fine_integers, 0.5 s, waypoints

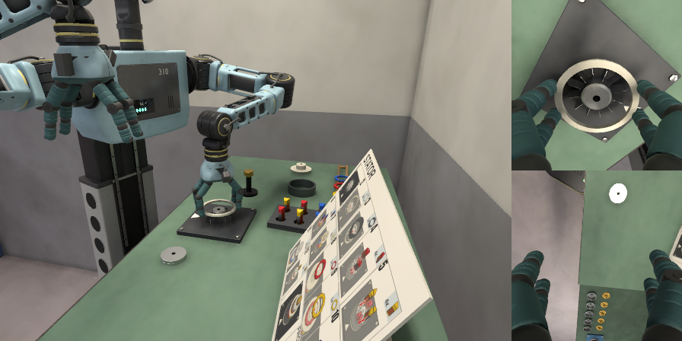R 341 -305 321, 0 0 -100, 88 47 0, 112, tips 19 -66 131, 19 66 131, -19 66 131, -19 -66 131. L 334 5 53, 0 0 -100, -55 -83 0, 84, tips 19 50 131, 19 -50 131, -19 -50 131, -19 50 131. Base. Camera 867 -594 451, -53 77 -35, 82 57 0
34125,-30474,32051,16166,26936,6,11170,1858,-6589,13114,1857,6577,13118,-1857,6579,13118,-1857,-6577,13119,33448,460,5293,-30061,9015,23,8366,1889,4995,13126,1857,-4991,13108,-1857,-4985,13115,-1857,5013,13106,0,0,0

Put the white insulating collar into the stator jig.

34130,-30461,32055,16161,26925,-10,11170,1858,-6583,13116,1857,6567,13123,-1857,6567,13122,-1857,-6567,13123,33489,614,2941,-30082,9022,51,6869,1860,4193,13186,1857,-3537,13194,-1857,-3554,13182,-1857,3568,13178,6,0,-1
